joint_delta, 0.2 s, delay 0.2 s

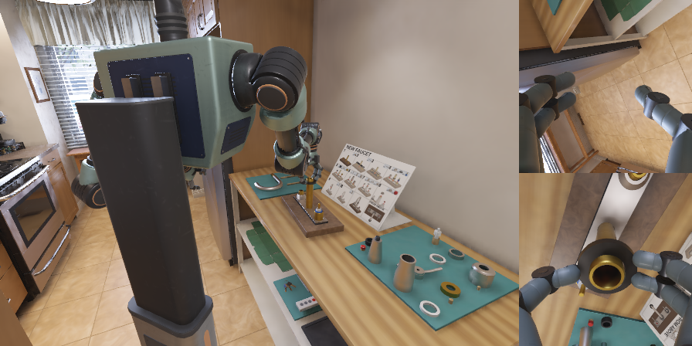R joints 36 -7 64 -7 -100 28, 596 -182 1034, -1 -2 -100, 91 -42 0, 47, tips 0 -32 131, 12 32 133, -12 32 133. L joints -23 19 120 0 -55 21, 459 327 1030, 69 13 -72, -71 -8 -70, 60, tips 0 39 145, 12 -38 147, -12 -38 146. Torso joints 935. Base. Camera -434 -426 1498, 84 40 -37, 42 -91 -5

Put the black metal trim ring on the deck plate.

R499502483501519501485t500512495i500490497m500490497 L500499500500500500500t500500500i500500500m500500500 B500500500
